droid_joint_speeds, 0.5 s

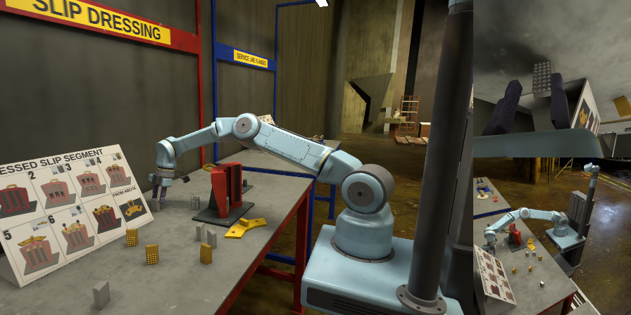R joints 15 67 31 50 -38 75 -89, 766 4 48, 7 23 -97, -95 30 0, 40. Torso joints 479. Base. Camera 66 818 440, 41 -88 -22, -91 -42 0

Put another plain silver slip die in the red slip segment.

[0.00, 0.01, 0.00, -0.01, 0.00, 0.00, 0.00, 0.98, 0.000, 0.000, 0.000, 0.000]
